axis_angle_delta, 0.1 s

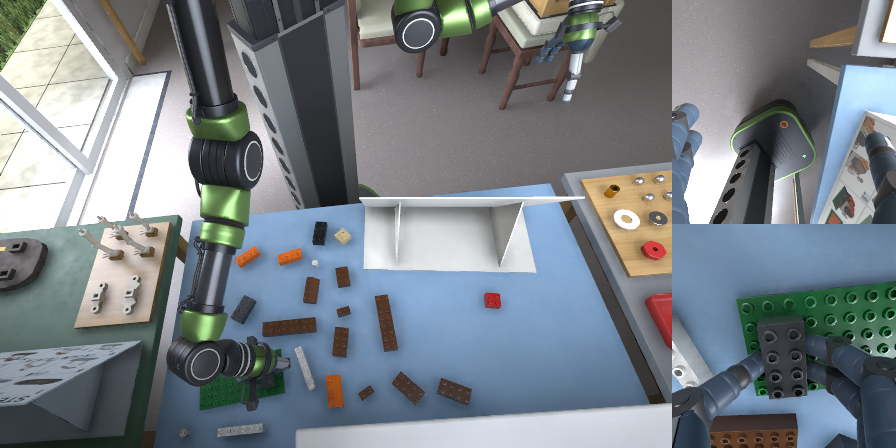R 390 -490 27, -3 -4 -100, -46 -89 5, 25, tips 0 -21 144, 12 21 146, -12 21 146. L 328 441 252, 0 0 -100, 82 -58 0, 126, tips 0 75 145, 12 -74 147, -12 -74 147. Base. Camera 634 -374 863, -46 24 -86, 60 79 -10

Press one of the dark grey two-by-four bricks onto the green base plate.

right position: -0.2 0.0 -0.3; rotation: -0.60 0.80 0.02 0.3; gripper: 1.0; thumb: 0.0 2.4 -1.0; index: 0.0 -2.3 -0.9; middle: 0.0 -2.3 -1.0
left position: 0.0 0.0 0.0
base: 0.0 0.0 0.0
